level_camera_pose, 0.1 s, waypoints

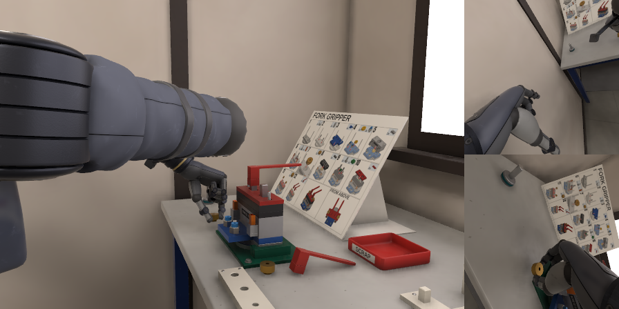R -42 275 884, 26 91 -34, 79 0 61, 8, tips 15 31 124, 16 62 125, 6 45 63, -10 43 55, -22 42 50. L -488 122 987, 0 100 0, -60 0 -80, 72, tips 15 12 123, 16 -105 124, 6 -44 74, -10 -40 66, -21 -39 60. Base. Camera 308, 0 15 99, 100 0 0
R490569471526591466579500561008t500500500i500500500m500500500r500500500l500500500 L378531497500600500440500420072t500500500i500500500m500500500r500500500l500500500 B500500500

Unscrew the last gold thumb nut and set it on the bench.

R490571471526591466579500561000t501512497i502488497l501499501 L378531497500600500440500420071l501500500
